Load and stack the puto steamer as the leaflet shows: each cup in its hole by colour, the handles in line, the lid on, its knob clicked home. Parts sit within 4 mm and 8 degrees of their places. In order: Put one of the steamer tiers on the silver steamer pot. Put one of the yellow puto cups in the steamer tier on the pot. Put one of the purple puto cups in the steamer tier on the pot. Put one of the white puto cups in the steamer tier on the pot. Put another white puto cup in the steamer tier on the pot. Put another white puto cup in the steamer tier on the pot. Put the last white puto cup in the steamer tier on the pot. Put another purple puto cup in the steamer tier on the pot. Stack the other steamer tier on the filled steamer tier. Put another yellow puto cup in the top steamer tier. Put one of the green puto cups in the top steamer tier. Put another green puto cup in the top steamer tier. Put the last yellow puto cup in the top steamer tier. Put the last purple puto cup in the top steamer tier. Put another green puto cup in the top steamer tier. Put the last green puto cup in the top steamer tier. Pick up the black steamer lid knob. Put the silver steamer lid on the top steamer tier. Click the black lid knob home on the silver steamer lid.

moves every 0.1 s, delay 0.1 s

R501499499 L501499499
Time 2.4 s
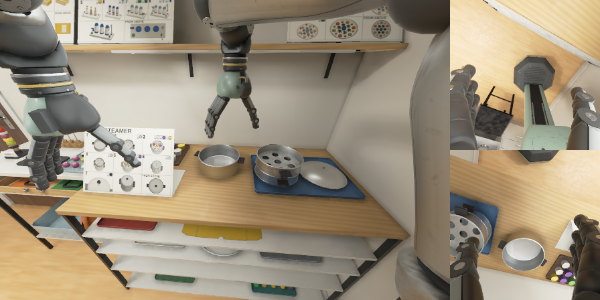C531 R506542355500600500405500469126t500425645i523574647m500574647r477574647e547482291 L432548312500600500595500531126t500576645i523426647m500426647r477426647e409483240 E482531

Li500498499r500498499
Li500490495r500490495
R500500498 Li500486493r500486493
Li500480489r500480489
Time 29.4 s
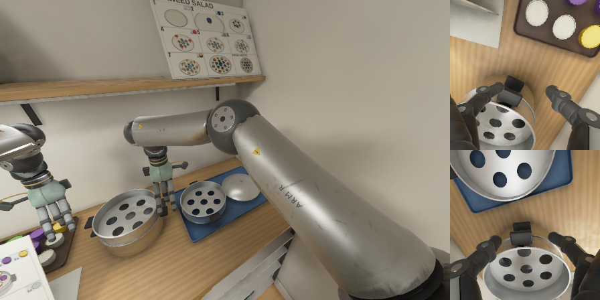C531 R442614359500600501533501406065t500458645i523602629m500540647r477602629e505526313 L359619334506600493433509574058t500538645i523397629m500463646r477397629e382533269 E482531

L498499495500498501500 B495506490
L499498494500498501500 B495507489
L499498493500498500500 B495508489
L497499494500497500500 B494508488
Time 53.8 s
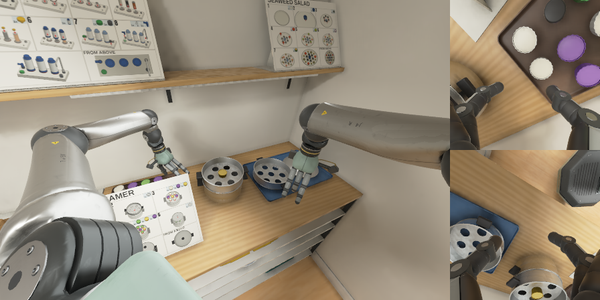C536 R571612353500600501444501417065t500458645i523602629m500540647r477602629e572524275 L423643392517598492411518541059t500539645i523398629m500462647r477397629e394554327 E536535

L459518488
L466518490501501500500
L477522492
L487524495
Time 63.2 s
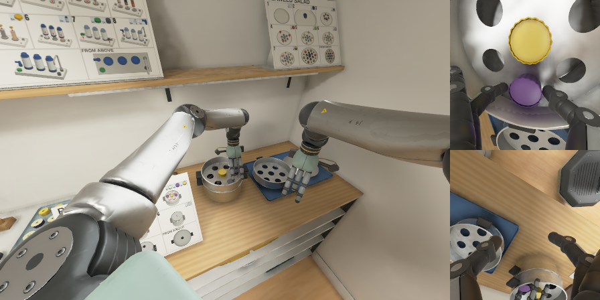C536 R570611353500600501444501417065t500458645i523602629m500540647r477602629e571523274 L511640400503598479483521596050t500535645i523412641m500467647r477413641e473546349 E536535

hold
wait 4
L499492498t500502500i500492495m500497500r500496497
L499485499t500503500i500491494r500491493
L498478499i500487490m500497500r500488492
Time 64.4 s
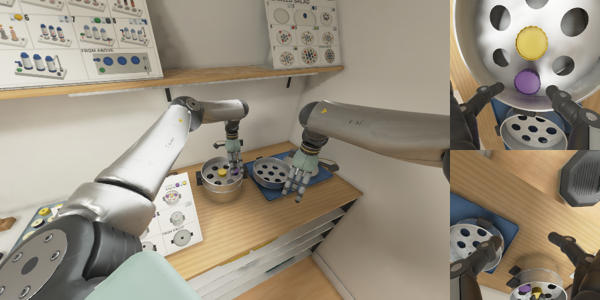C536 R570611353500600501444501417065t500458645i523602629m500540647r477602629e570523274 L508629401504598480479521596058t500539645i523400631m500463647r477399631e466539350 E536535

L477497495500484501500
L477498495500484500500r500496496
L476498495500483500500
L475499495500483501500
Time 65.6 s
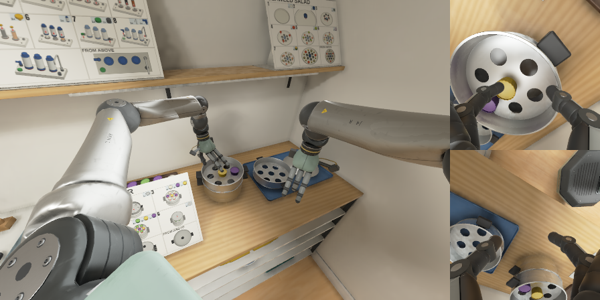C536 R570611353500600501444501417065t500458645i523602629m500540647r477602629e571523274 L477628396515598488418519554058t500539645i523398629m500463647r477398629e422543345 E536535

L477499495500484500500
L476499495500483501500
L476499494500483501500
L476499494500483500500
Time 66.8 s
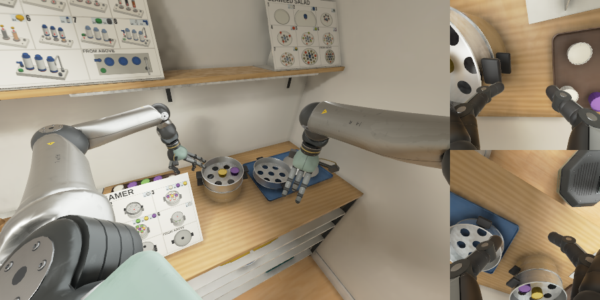C536 R571611353500600501444501417065t500458645i523602629m500540647r477602629e572524275 L446634389518598502404518479058t500539645i523398629m500463647r477398629e393554326 E536535

L483511488501483500500
L483511487500483500500
L483511486500483501500
L482510487500483501500
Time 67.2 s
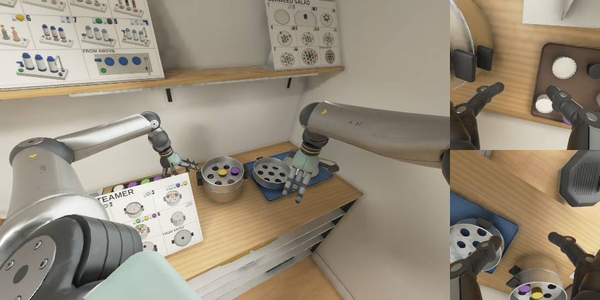C536 R571611353500600501444501417065t500458645i523602629m500540647r477602629e572524275 L439638385517598507411518457058t500539645i523398629m500463647r477398629e386559319 E536535

L483509488500483500500
L483511488500483500500
L484512488500484500500
L485513489500485501500
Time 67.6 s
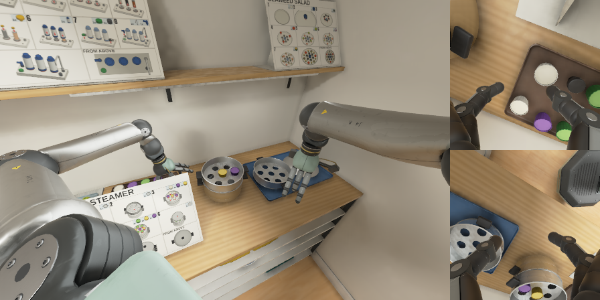C536 R571611353500600501444501417065t500458645i523602629m500540647r477602629e572524275 L431644380514598510425517436058t500539645i523398629m500463647r477398629e381562312 E536535

L487516491500487501500
L491522493500492500500
L494527495
L497525497
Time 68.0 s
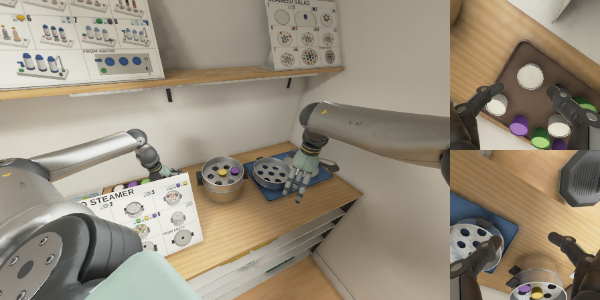C536 R571611353500600501444501417065t500458645i523602629m500540647r477602629e572524275 L426652377512599512436517425058t500539645i523398629m500463647r477398629e379564309 E536535

L500520498
L501514498
L501509498501500500500
hold
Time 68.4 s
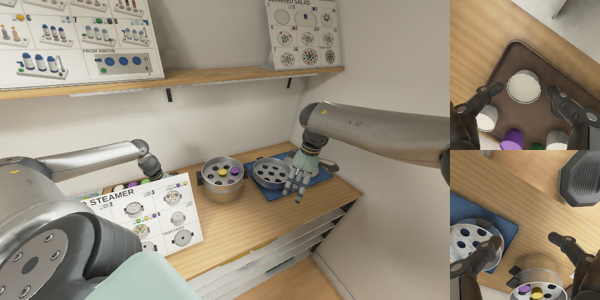C536 R571611353500600501444501417065t500458645i523602629m500540647r477602629e572524275 L426661377511599512436517425058t500539645i523398629m500463647r477398629e380563310 E536535

L500500498
hold
hold
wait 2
L501499500
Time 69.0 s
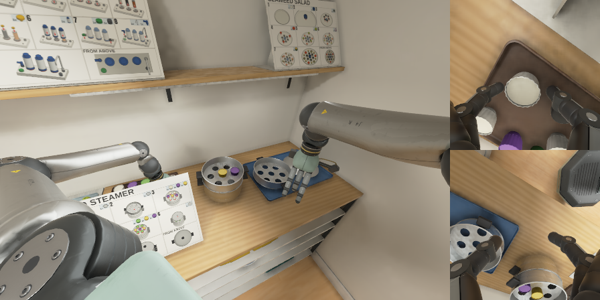C536 R571611353500600501444501417065t500458645i523602629m500540647r477602629e572524275 L426662377511599513436517425058t500539645i523398629m500463647r477398629e380563310 E536535

hold
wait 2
L501498499t500497500m500503500
Lt500495500m500505500
hold
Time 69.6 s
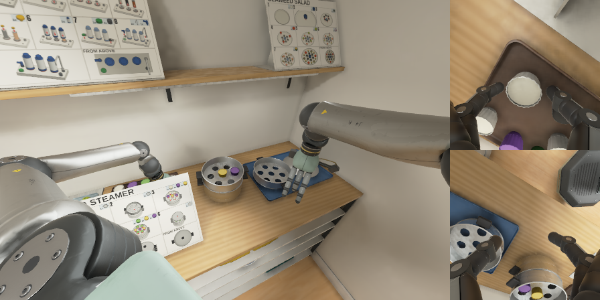C536 R571611353500600501444501417065t500458645i523602629m500540647r477602629e572524275 L426662377512599513436517425055t500537645i523398629m500465647r477398629e380563310 E536535

Lt500495500m500505500
Lt500495500m500504500
Lt500498500i500500501r500501501
Lt500495499i500503503m500507499r500505504
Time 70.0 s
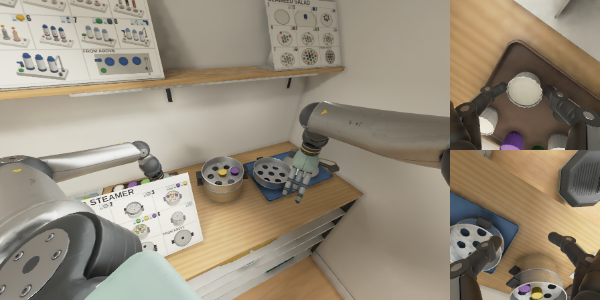C536 R571611353500600501444501417065t500458645i523602629m500540647r477602629e572524275 L426662377512599513436517425046t500533645i523398629m500469647r477398629e380563310 E536535

Lt500499500i500499500m500501500r500499500
Lt500496499i500501501m500505499r500501501
Li500504503m500506499r500504504
Lt500495499i500506505r500506505
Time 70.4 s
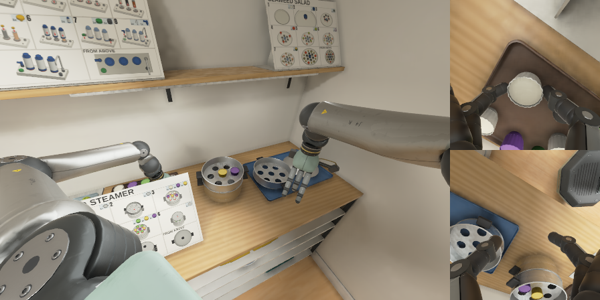C536 R571611353500600501444501417065t500458645i523602629m500540647r477602629e572524275 L426662377512599513436517425043t500532645i523402634m500471646r477401632e380563310 E536535

Li500504503m500506499r500506505
Li500501501m500506499r500504503
Lr500504503
Li500499499
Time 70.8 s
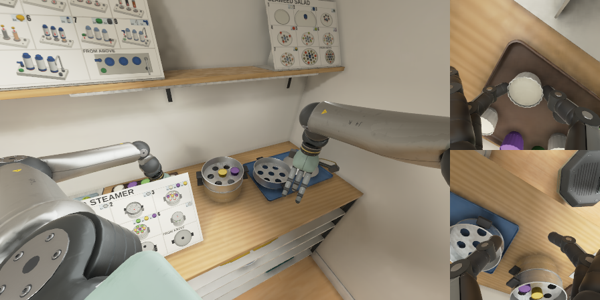C536 R571611353500600501444501417065t500458645i523602629m500540647r477602629e572524275 L426662377512599513436517425043t500532645i523406637m500471646r477407637e380563310 E536535

L500496498
L500490498r500502501
L500484498i500502501r500502501
L500479498i500503502r500502501e499504497
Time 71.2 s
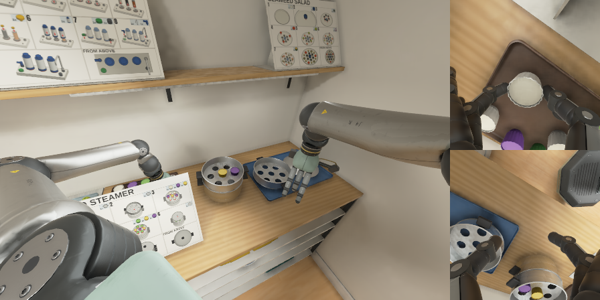C536 R571611353500600501444501417065t500458645i523602629m500540647r477602629e572524275 L426657377511599513436517425043t500532645i523408637m500471646r477409638e380563309 E536535

L501475499i500504503r500503502
L503469501
L510469504
L522470512500502500500i500500499r500502501
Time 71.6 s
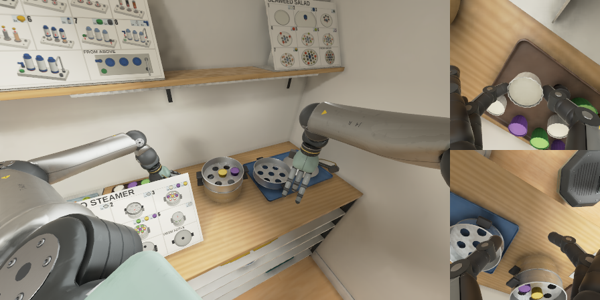C536 R571612353500600501444501417065t500458645i523602629m500540647r477602629e572524275 L428647378512598513436518425043t500532645i523410640m500471646r477412640e380564309 E536535

L531472518
L535474520500502500500i500500499
L537473520500503500500i500503501
L536474518500503500500
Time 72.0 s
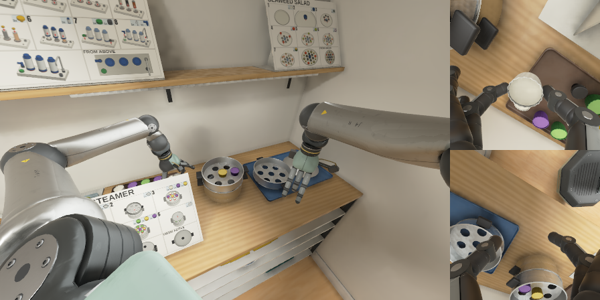C536 R571612353500600501444501417065t500458645i523602629m500540647r477602629e572524275 L442636387512598512433517428043t500532645i523412639m500471646r477413641e388557321 E536535

L538476515501502499500
L542480509501502499500
L545485503501503499500
L547492497501503500500
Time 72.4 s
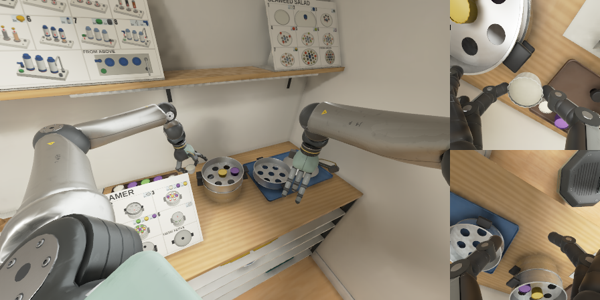C536 R571612353500600501444501417065t500458645i523602629m500540647r477602629e572524275 L463627392514598513431519431043t500532645i523414640m500471646r477413641e399551332 E536535

L547497493501502500500
L548498491501502499500
L548498491500503499500
L546499491500503499500e532490517
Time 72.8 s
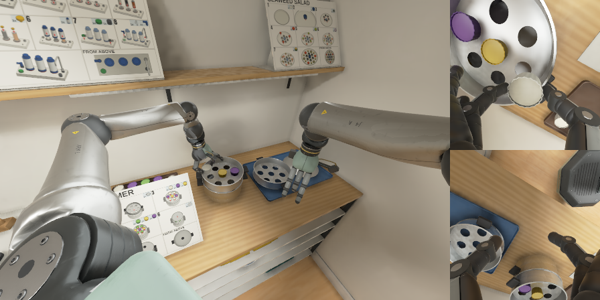C536 R571612353500600501444501417065t500458645i523602629m500540647r477602629e571524275 L481627389514598513428519433043t500532645i523414640m500471646r477413641e411548340 E536535

L545499491501503499500
L543498490
L538502490500502499500
L531508493
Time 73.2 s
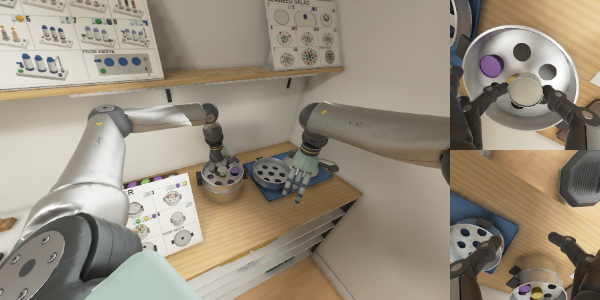C536 R570611353500600501444501417065t500458645i523602629m500540647r477602629e571524275 L500627386516598513426520436043t500532645i523414640m500471646r477413641e423545346 E536535

L521514495
L510518497501501500500
L502517498
L500513499
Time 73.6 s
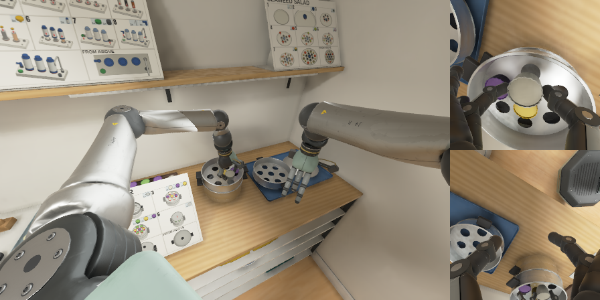C536 R570611353500600501444501417065t500458645i523602629m500540647r477602629e571524274 L505635385516598513425521437042t500532645i523414640m500471646r477413641e428548348 E536535

L500508498
hold
hold
hold
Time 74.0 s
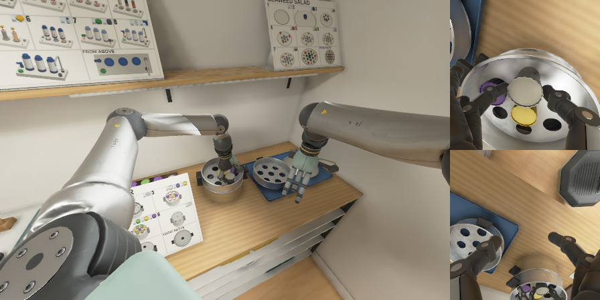C536 R570611353500600501444501417065t500458645i523602629m500540647r477602629e571524275 L505637385516598513426521437042t500532645i523414640m500471646r477413641e428549348 E536535

hold
L501499497
L503501495
L503502495
L502502497
L501502498
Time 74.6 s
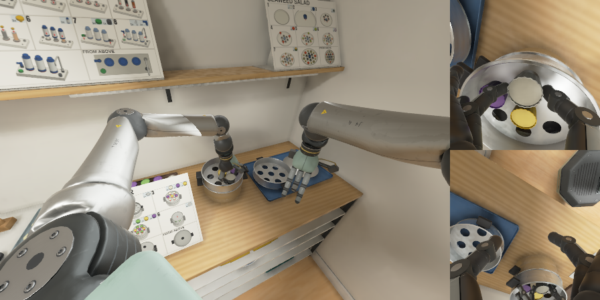C536 R570611353500600501444501417065t500458645i523602629m500540647r477602629e571524274 L506638384516598513426521437042t500532645i523414640m500471646r477413641e429549348 E536535

L500503498e503499501
L500503498
L500501499
L500501499
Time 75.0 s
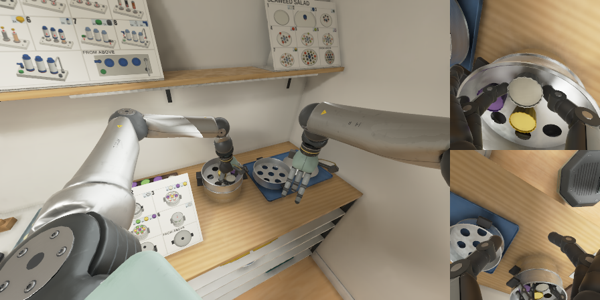C536 R570612353500600501444501417065t500458645i523602629m500540647r477602629e571524275 L507640384516598513426521437042t500532645i523414640m500471646r477413641e429549348 E536535

hold
hold
L500498498
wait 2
Lt500498500m500503500
Lt500501500m500501500
Lm500499500
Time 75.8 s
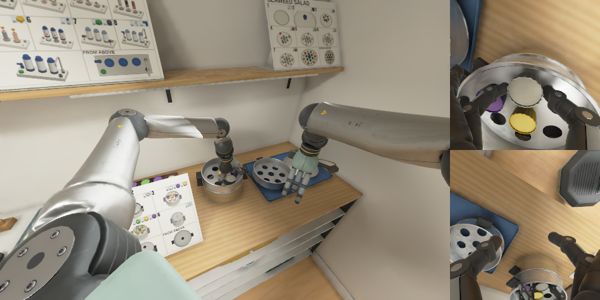C536 R570612353500600501444501417065t500458645i523602629m500540647r477602629e571524275 L507640384516598513426521437044t500533645i523414640m500471647r477413641e429550348 E536535

Lt500501500
Lt500501500m500499500
Lt500501500m500499500
Lt500505500m500496500
hold
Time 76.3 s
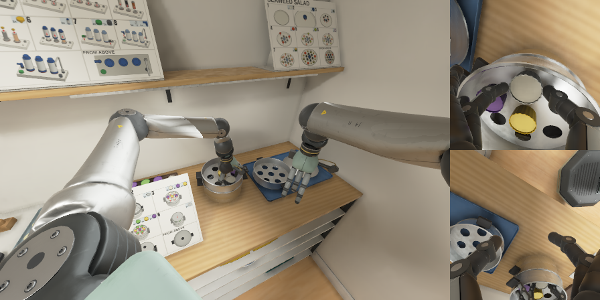C536 R570612353500600501444501417065t500458645i523602629m500540647r477602629e571524275 L507640384516598513426521437048t500534645i523414640m500469647r477413641e429550348 E536535

Lt500503500i500495498m500496500r500496497
Li500492495r500490493
Li500490494m500498500r500488492
Li500490493r500489492
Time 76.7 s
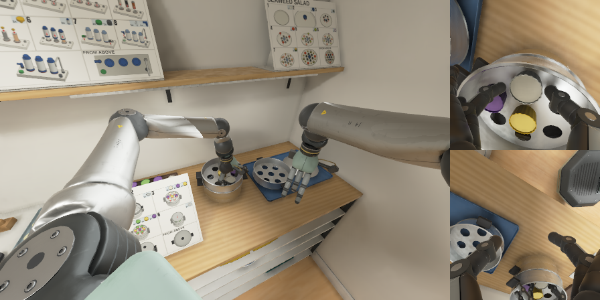C536 R570612353500600501444501417065t500458645i523602629m500540647r477602629e571524275 L507640384516598513426521437054t500537645i523407636m500465647r477405635e429550348 E536535

Li500492494
Li500495496r500497497
Lr500496496
Lr500496496
Lr500497498
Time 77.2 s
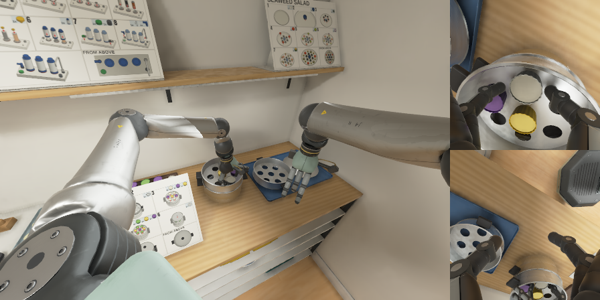C536 R570612353500600501444501417065t500458645i523602629m500540647r477602629e571524275 L507640384516598513426521437054t500537645i523398629m500465647r477401632e429550348 E536535

L499495498t500502500m500498500
L499489497r500496496
L498482497t500502500m500498500r500498498
L496476497
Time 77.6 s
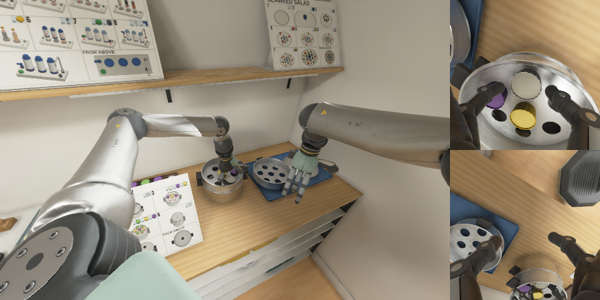C536 R570612353500600501444501417065t500458645i523602629m500540647r477602629e571524275 L506635383516598513426521437057t500538645i523398629m500463647r477398629e428548348 E536535

L488478500500502500500
L475485504500507500500
L464492509500512500500
L457496512500515501500
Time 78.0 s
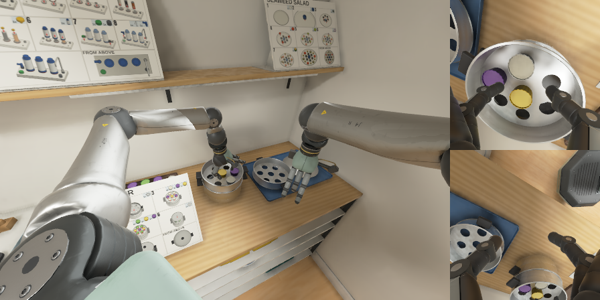C536 R570612353500600501444501417065t500458645i523602629m500540647r477602629e571524275 L494629387518598511418521447058t500539645i523398629m500463647r477398629e419547345 E536535

L454498513499516501500e476501488
L454498513500517501500
L454498513500517501500
L455498512500517501500
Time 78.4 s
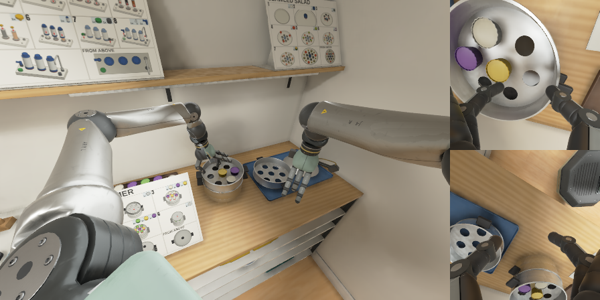C536 R571611353500600501444501417065t500458645i523602629m500540647r477602629e571524274 L476628392519598507408520466058t500539645i523398629m500463647r477398629e408548339 E536535

L454499512500517501500
L453501513500517501500
L453504513500517501500
L454508511500517501500
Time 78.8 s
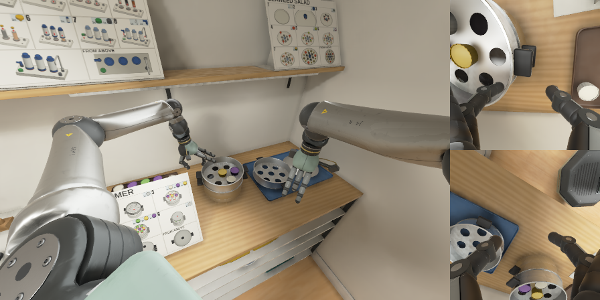C536 R571611353500600501444501417065t500458645i523602629m500540647r477602629e572524274 L453630399519598501402519494058t500539645i523398629m500463647r477398629e403550335 E536535

L457513509501517501500e500500500
L458519508501516501500
L459522507501516501500
L459524506500517502500
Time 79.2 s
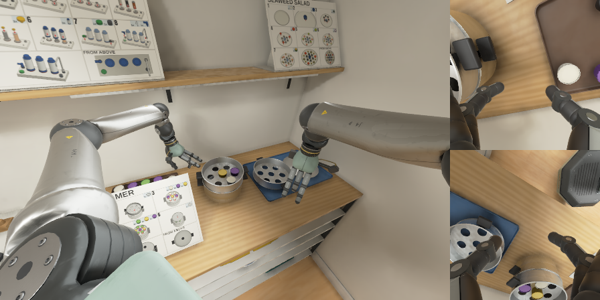C536 R571612353500600501444501417065t500458645i523602629m500540647r477602629e572524275 L437638402519598497403519515058t500539645i523398629m500463647r477398629e402552335 E536535

L462524507500517501500
L466524506501515501500
L474526503501511501500
L486527501
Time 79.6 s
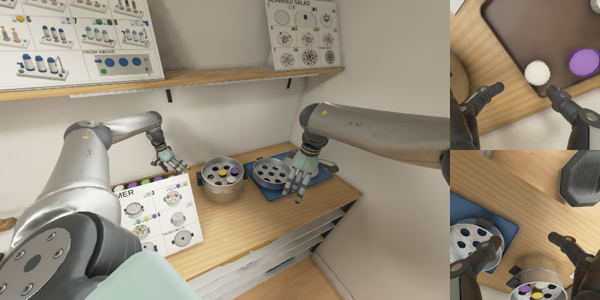C536 R571612353500600501444501417065t500458645i523602629m500540647r477602629e572524274 L422650405516598493408518536058t500539645i523398629m500463647r477398629e408555338 E536535

L495526499
L499522497
L500517497
L501511498
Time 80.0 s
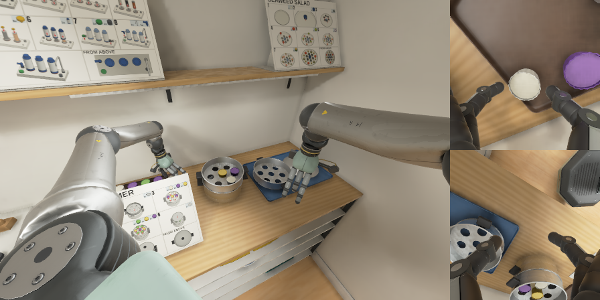C536 R571612353500600501444501417065t500458645i523602629m500540647r477602629e572524274 L421660405516598493409518537058t500539645i523398629m500463647r477398629e410559340 E536535

L501507498
hold
hold
L500498498
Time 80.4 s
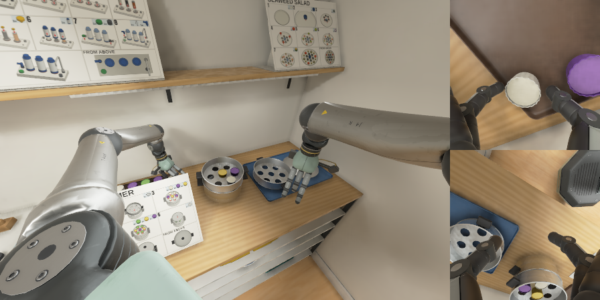C536 R571612353500600501444501417065t500458645i523602629m500540647r477602629e572524274 L421662405516598493409517536058t500539645i523398629m500463647r477398629e410560340 E536535

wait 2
Lt500498500m500502500
Lt500495500m500505500
hold
Lt500495500m500505500
Lt500495500m500505500
Lt500498500m500504499r500501501
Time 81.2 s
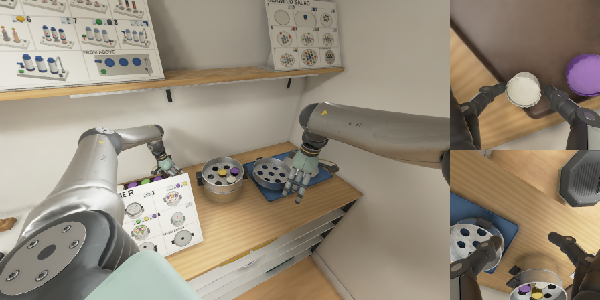C536 R571612353500600501444501417065t500458645i523602629m500540647r477602629e572524274 L421662405516598493409517536047t500533645i523398629m500469647r477398629e410560340 E536535

Lt500496499i500503503m500507498r500506505
Lt500498500i500500499m500501500r500499500
Lt500497500i500501500m500504500r500499500
Lt500496499i500503502m500506499r500504503
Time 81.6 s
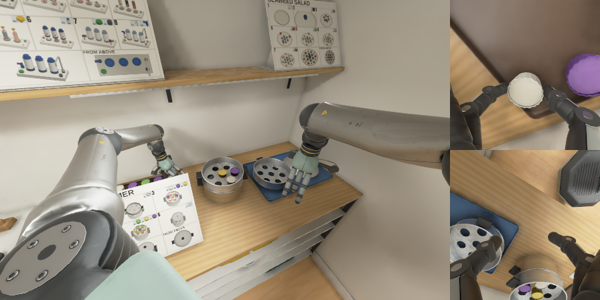C536 R571612353500600501444501417065t500458645i523602629m500540647r477602629e572524274 L421662405516598493409517536044t500532645i523400631m500470646r477400631e410560340 E536535

Li500505504
Lt500495499m500507498
Li500505504m500506499r500501501
Li500506504
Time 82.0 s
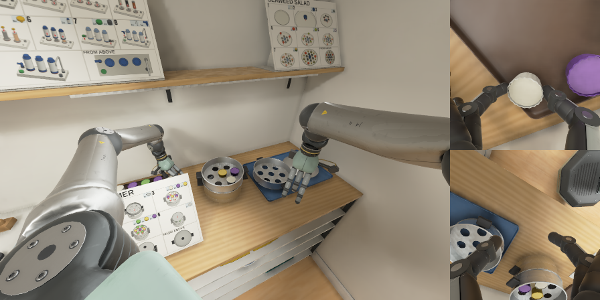C536 R571612353500600501444501417065t500458645i523602629m500540647r477602629e572524274 L421662405516598493409517536042t500531645i523404634m500472646r477408638e410560340 E536535

Li500506504r500498498
Li500505504
hold
Li500504503m500507499r500504502
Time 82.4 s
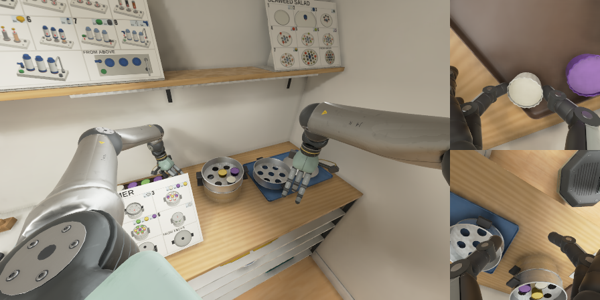C536 R571612353500600501444501417065t500458645i523602629m500540647r477602629e572524274 L421662405516598493409517536042t500531645i523410638m500471646r477407637e410560340 E536535

L500498497i500503502r500505503
Li500501501r500506504
hold
hold
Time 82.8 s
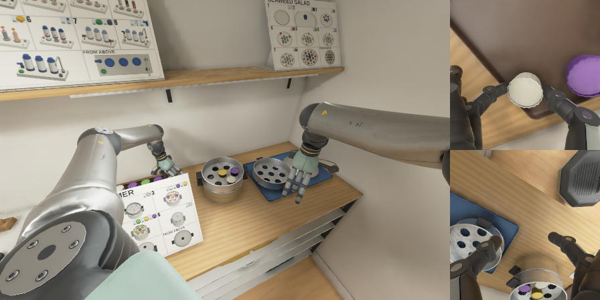C536 R571612353500600501444501417065t500458645i523602629m500540647r477602629e572524274 L421662405516598493409517536042t500531645i523412640m500471646r477413640e410560340 E536535

L501493498t500496500i500498498m500506499r500501500
L501486498t500497500i500496497r500499499
L501480498i500497498m500505499r500498499
L501476498i500501500r500497498
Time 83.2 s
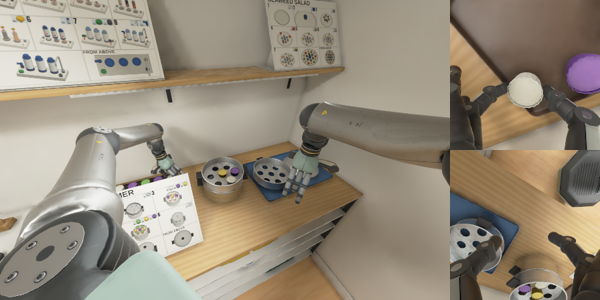C536 R571612353500600501444501417065t500458645i523602629m500540647r477602629e572524274 L421659405516598493409517536042t500532645i523410639m500472646r477413640e408558339 E536535

L503473497t500497499i500501500m500504499r500497498
L506470496i500499499m500503499r500497498
L518470494i500496498r500496498
L530472492i500497498m500504499r500497498
